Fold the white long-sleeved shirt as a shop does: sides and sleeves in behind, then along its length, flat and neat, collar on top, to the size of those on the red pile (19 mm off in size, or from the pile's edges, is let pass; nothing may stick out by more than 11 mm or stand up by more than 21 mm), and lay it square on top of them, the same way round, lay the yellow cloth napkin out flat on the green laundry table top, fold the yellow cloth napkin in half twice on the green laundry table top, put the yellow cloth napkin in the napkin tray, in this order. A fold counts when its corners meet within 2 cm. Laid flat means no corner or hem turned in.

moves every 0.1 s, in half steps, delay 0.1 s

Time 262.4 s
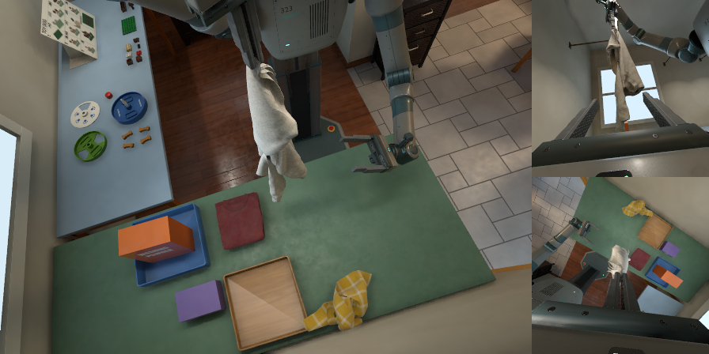C566 R476600345500600500420500440005e413574387 L529724357417449480476500597100e592755456

R500498504500526500500 L498498504500500504500
R500498504500526500500 L498496504498500504500
R500498502500526500500 L498496504498500504494
R500498502500526500500 L498496504498500504500
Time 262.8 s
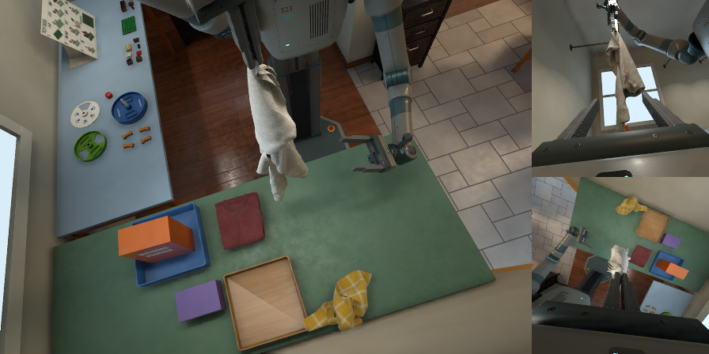C566 R475601345500600500412500453005e414572388 L528724358418446480476500597094e591756456

R500498502500526500500 L496496504500500504500
R500496504500526500500e506492508 L494496504500500504500
R500496504500526500500 L494496504498500504494
R500496504498526500500 L494498504498500504500
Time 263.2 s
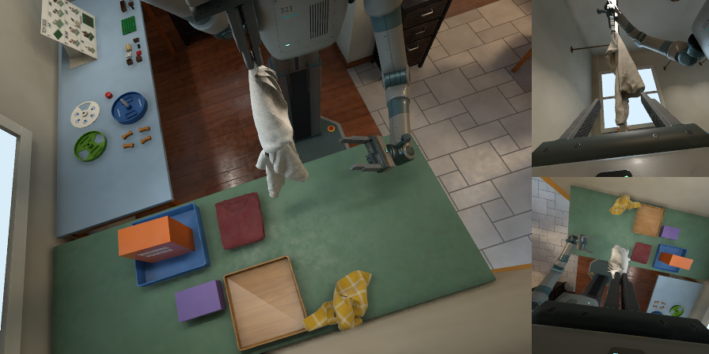C566 R475601345500600501405500468005e414571390 L528724358419444480476499597088e589756456

R500496504498526500500 L494498504498500504500
R500498504500526500500 L492498504500500504500
R500498502500524500500 L492498504500500504494
R500500502500524500500 L492498504500500504500
